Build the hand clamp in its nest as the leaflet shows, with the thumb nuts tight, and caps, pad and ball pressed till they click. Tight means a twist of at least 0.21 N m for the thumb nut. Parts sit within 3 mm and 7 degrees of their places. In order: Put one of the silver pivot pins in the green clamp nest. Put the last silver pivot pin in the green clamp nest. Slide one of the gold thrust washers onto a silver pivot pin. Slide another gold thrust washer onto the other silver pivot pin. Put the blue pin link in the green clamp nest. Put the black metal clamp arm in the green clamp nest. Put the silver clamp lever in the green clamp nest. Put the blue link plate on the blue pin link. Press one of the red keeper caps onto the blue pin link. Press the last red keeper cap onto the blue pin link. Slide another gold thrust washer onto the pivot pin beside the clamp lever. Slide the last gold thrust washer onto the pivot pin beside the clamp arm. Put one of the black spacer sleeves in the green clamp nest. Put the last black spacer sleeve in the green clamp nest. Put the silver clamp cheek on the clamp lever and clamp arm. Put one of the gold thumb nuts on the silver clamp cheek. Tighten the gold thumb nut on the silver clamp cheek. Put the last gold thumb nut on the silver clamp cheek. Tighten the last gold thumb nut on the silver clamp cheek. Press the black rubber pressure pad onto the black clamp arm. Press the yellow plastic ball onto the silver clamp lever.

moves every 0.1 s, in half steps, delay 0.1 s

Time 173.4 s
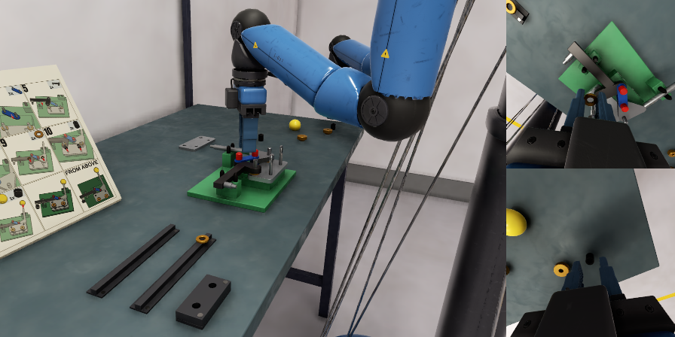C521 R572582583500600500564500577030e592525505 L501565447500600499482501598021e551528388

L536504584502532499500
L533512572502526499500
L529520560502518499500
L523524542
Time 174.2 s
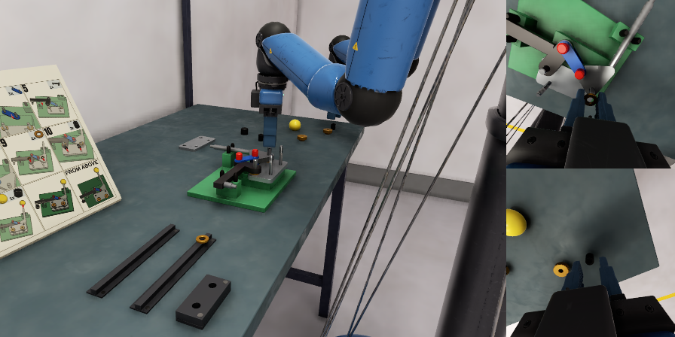C521 R572582583500600500564500577030e592525505 L513571472500600500509500600021e546526400

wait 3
L500500500500500500497
L500500500500500500497
L500498500500500500497
L500498500500500500497
L500500500500500500497
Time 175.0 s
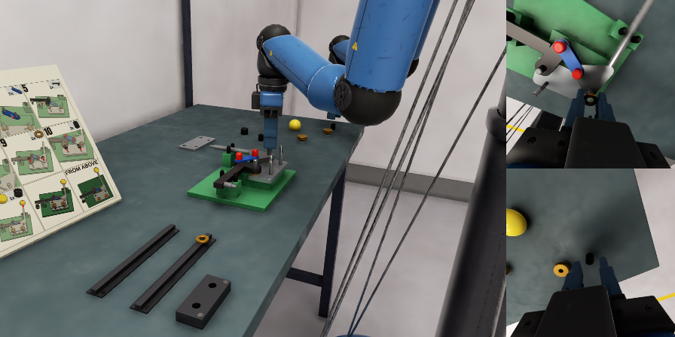C521 R572582583500600500564500577030e592525505 L513572473500600500509500600021e546526401

L500500500500500500497
L500502500500500500497
L498506501500500500497
L498510501500500500497
L498510501
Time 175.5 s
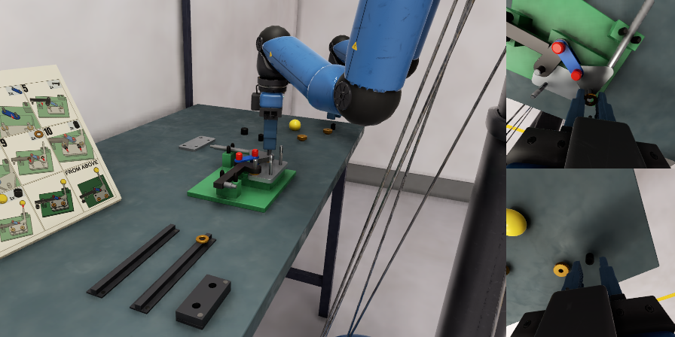C521 R572582583500600500564500577030e592525505 L513573473500600500509500600021e546526401

L499508498500500500497
L499506498500500500497
L500504500500500500497
L502506499
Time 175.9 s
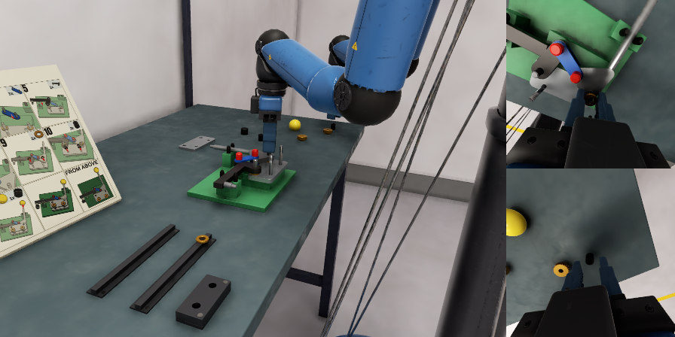C521 R572582583500600500564500577030e592525505 L513575473500600500509500600021e546526401

hold
L500498500
hold
hold
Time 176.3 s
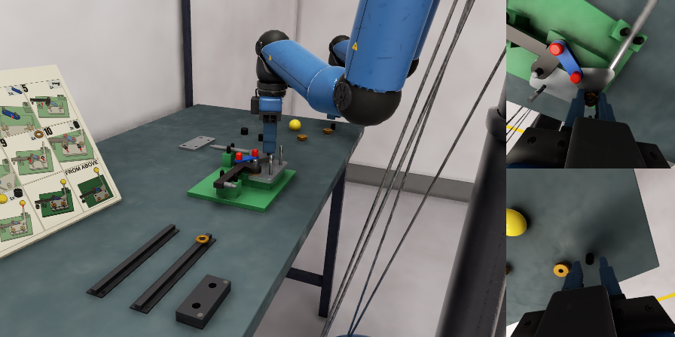C521 R572582583500600500564500577030e592525505 L513575473500600500509500600021e546526401

L500500500500500500497
L500500500500500500497
L500498500500500500497
L502498499500500500497
L502498499500500500497
L502498499500500500497
